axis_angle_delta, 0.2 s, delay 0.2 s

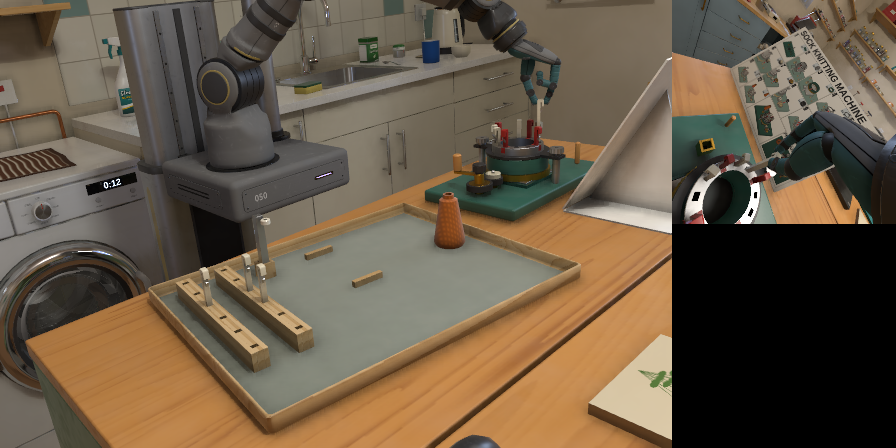R 489 399 1037, 3 0 -100, 87 50 3, 2, tips 13 28 104, 14 48 106, 5 37 54. Base. Camera 1102 -629 1264, -72 59 -36, 66 75 -9

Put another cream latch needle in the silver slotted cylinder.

position: 0.5 0.0 0.1; rotation: -0.03 0.81 0.58 0.9; gripper: 0.0; thumb: 0.1 0.7 -0.2; index: 0.1 -0.8 -0.3; middle: 0.0 0.0 0.0
base: 0.0 0.0 0.0
